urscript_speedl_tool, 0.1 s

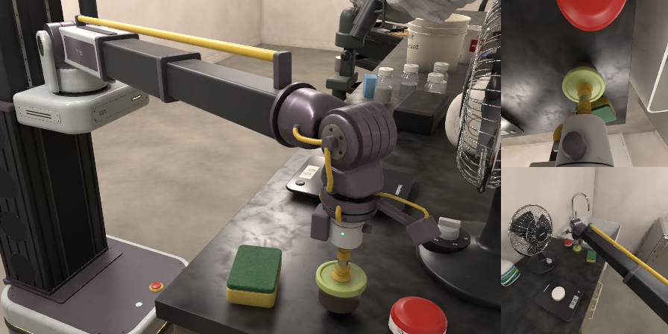R 119 390 493, 0 100 0, -42 0 -91, 0. Camera 446, 0 43 90, 100 -1 0

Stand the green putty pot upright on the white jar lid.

speedl(in_tool([-0.023, -0.078, -0.177, 0.00, 0.00, 0.00]), a=5)
rq_move(255)
